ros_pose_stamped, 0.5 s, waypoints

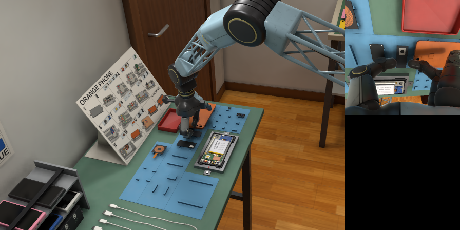R 808 -290 29, 0 -7 -100, -3 -100 7, 26, tips 0 -26 158, 30 120 161, 0 23 160, -30 124 157. Camera 310 883 1034, 36 -73 -59, -93 -36 -12
pose: {position: {x: 0.8082, y: -0.2899, z: 0.0289}, orientation: {x: 0.999, y: -0.013, z: 0.000, w: 0.035}}
gripper: {position: 0.0263}
thumb: {thumb_x: 0.0000, thumb_y: -0.0261, thumb_z: 0.1577}
index: {index_x: 0.0303, index_y: 0.1199, index_z: 0.1613}
middle: {middle_x: 0.0000, middle_y: 0.0235, middle_z: 0.1597}
ring: {ring_x: -0.0303, ring_y: 0.1244, ring_z: 0.1567}

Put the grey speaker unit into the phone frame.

pose: {position: {x: 0.8093, y: -0.2894, z: 0.0139}, orientation: {x: 0.999, y: -0.018, z: 0.000, w: 0.035}}
gripper: {position: 0.0271}
thumb: {thumb_x: 0.0000, thumb_y: -0.0260, thumb_z: 0.1578}
index: {index_x: 0.0303, index_y: 0.1235, index_z: 0.1581}
middle: {middle_x: 0.0000, middle_y: 0.0229, middle_z: 0.1598}
ring: {ring_x: -0.0303, ring_y: 0.1245, ring_z: 0.1566}
